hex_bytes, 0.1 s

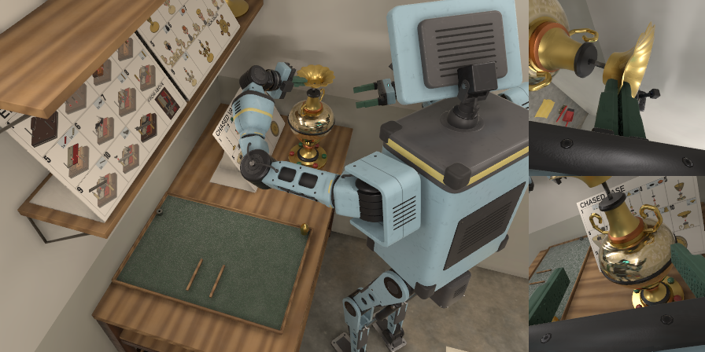R 323 950 1242, -97 25 4, 9 20 98, 110. L 121 874 1232, 78 39 49, 35 -92 17, 2. Base. Camera 1274, -1 74 67, 100 1 0

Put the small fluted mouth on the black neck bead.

80080080080080080000F7FF7EE807800800800FFF800800800
